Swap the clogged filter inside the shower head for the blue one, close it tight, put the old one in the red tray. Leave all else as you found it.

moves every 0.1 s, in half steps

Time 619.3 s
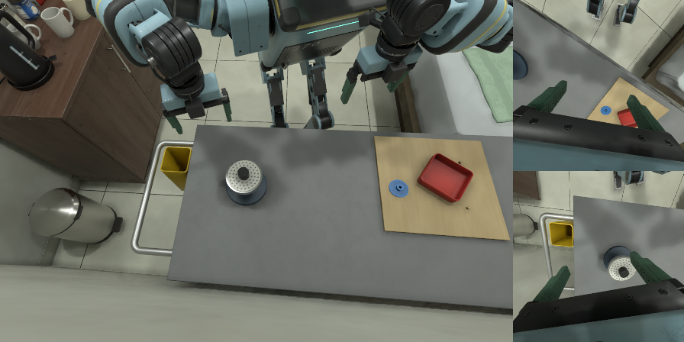C566 R460627333500600500597500526110e412585392 L559624350500600500597500526110e625600375

hold
B500498498
B501494494
B503488489
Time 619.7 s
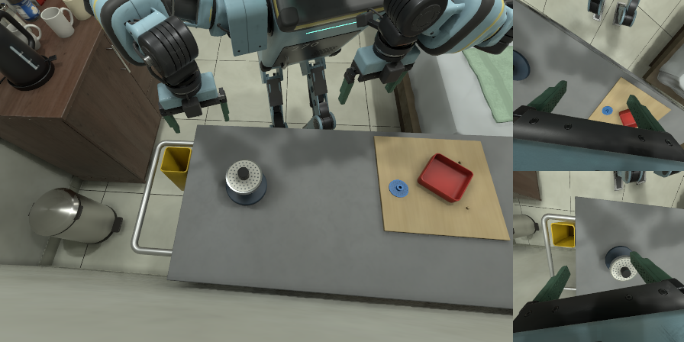C566 R458626334500600499597500525110e411585392 L557624349500600500597500525110e623600374

B505483483
B505477477
B506473473
B507469470
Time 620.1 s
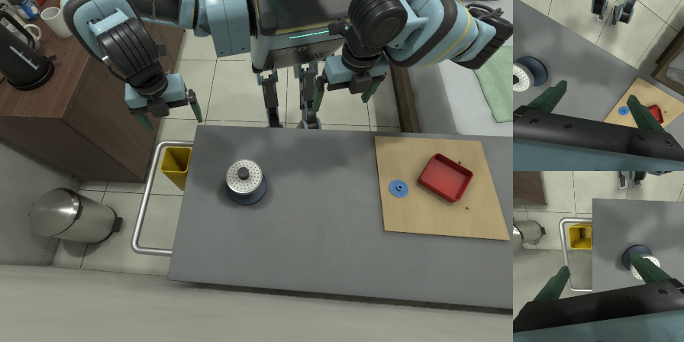C566 R439627335500600499598500518110e398585396 L539624343500600500598500518110e609600364

B507467468
B507466466
B507465465
B508465465
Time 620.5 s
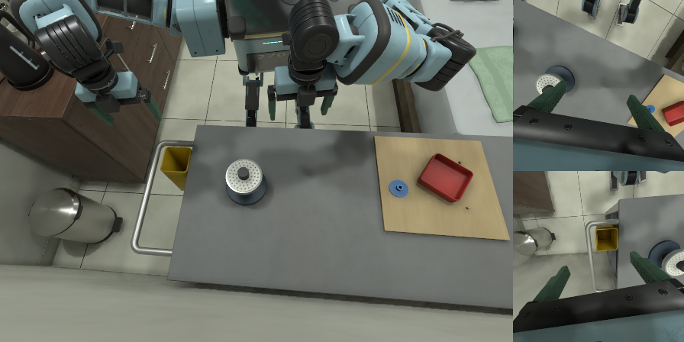C566 R413627339500600500600500507110e379585404 L513624336500600500600500507110e586600351

B508466467
B507469469
B506473473
B505477477
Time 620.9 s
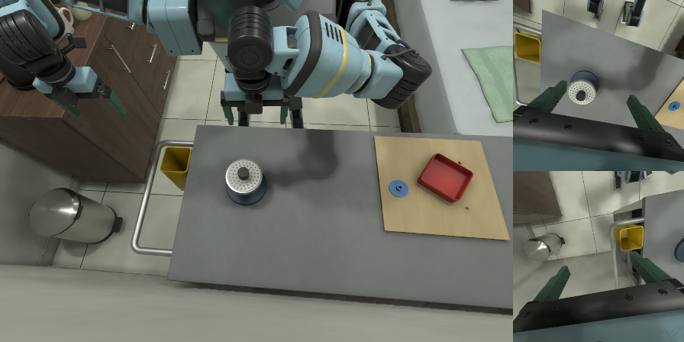C566 R391627344500600500600500498110e362585413 L490624333500600500600500498110e563600340

B504481482
B503486486
B502492492
hold
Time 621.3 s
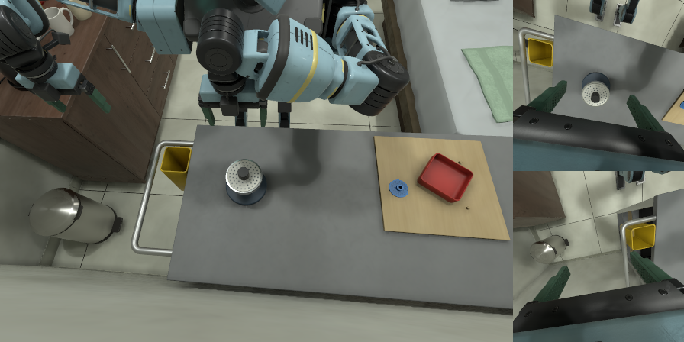C566 R382627347500600500600500495110e355585418 L481624332500600500600500494110e552600336

hold
hold
hold
hold
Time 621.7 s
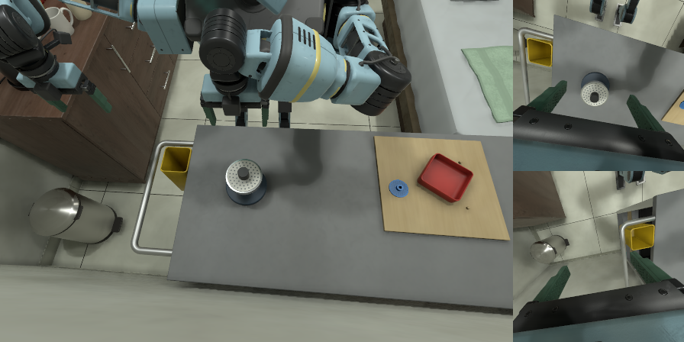C566 R383627347500600500600500495110e355585418 L481624332500600500600500495110e552600336

E505500
E523500
E552501
E586501
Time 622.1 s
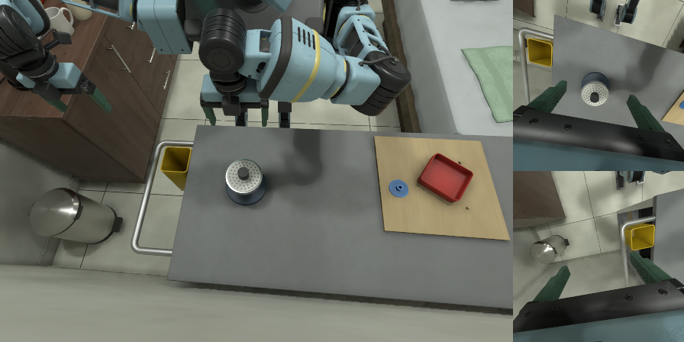C566 R382627347500600500600500495110e355585418 L481624332500600500600500495110e552600336

E615501
E635501
E643501
E638502
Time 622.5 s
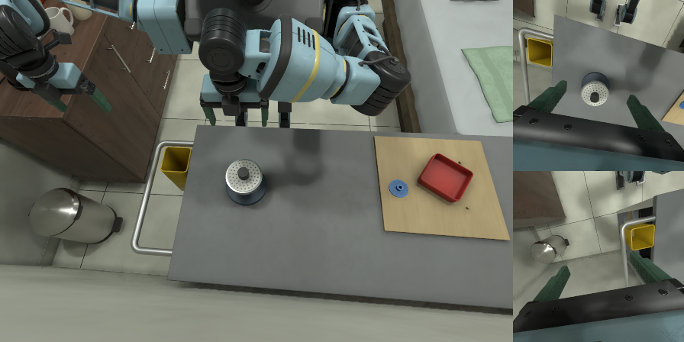C566 R382627347500600500600500495110e355585418 L481624332500600500600500495110e552600336

E620502
E591501
E556500
hold
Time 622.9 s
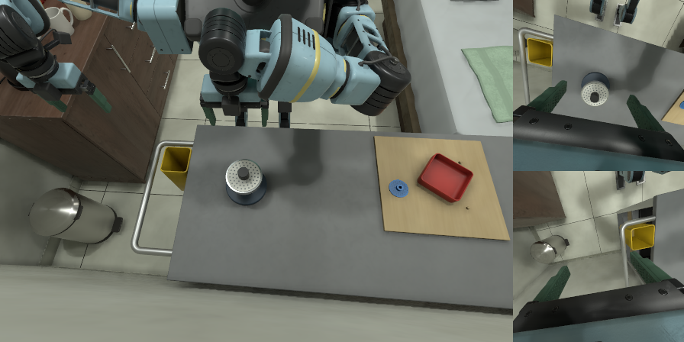C566 R382627347500600500600500495110e355585418 L481624332500600500600500495110e552600336

hold
hold
hold
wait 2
L515502495500502500496e520492502
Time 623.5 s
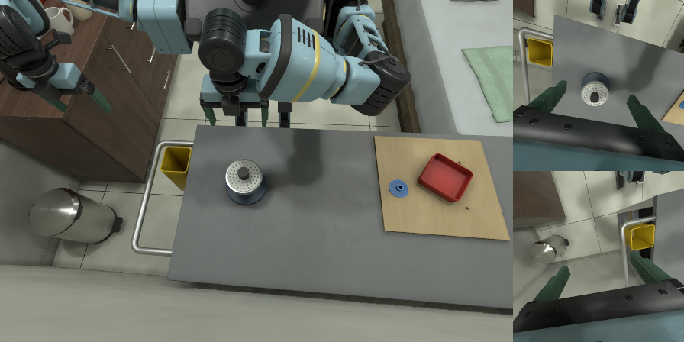C566 R382627347500600500600500495110e355585418 L481624332500600500600500495110e552600336

L535506489500502500488e544484505
L559508482500504500500e568478508
L574510477500506500490e583474515
L583512473500508500500e591470523
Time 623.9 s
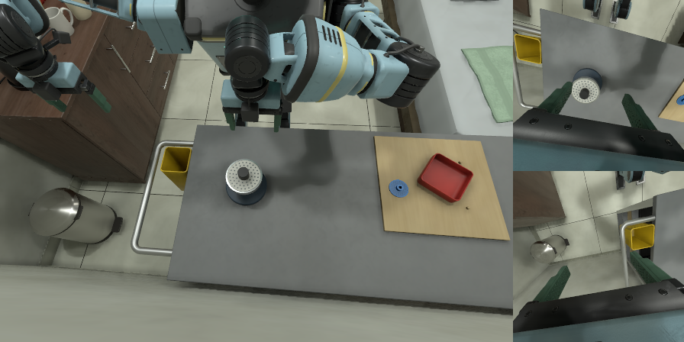C566 R382626347500600499600500495110e355584418 L491626329500600500600500492091e566595338

L590516470500508500490e592474530
L594514469500508500500
L596518469500508500489e581516521
L596518469500508500500
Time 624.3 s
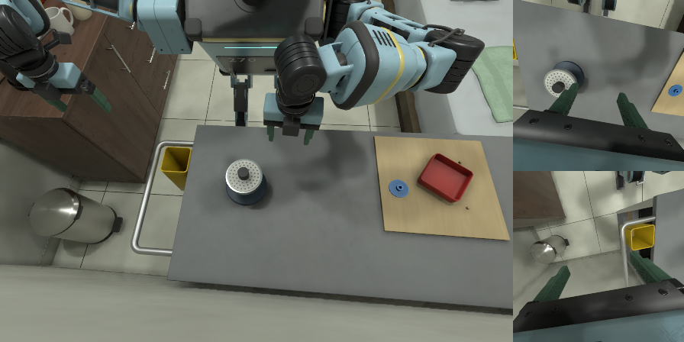C566 R382626347500600499600500495110e355584418 L513630322499600500599501485066e585594344

L596518471500508498490
L596518473500508498500e567522531
L596518471500506500492e565506540
L590516472500506500500
